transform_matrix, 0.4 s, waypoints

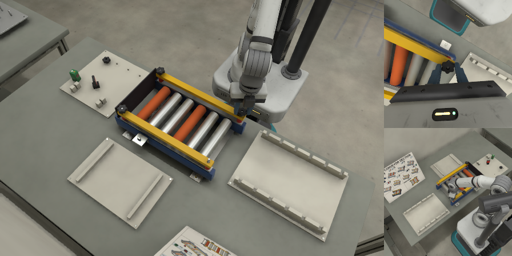R 328 102 951, 0 -1 -100, -56 83 -1, 33. Base. Camera 910 269 1722, -46 -29 -84, -56 83 2
matrix: -0.827 -0.562 -0.005 0.328 -0.562 0.827 -0.011 0.102 0.010 -0.006 -1.000 0.951; gripper: 0.033
base: 0.000 0.000 0.000

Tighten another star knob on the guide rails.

matrix: -0.742 -0.670 -0.004 0.329 -0.670 0.742 -0.012 0.100 0.011 -0.006 -1.000 0.951; gripper: 0.048
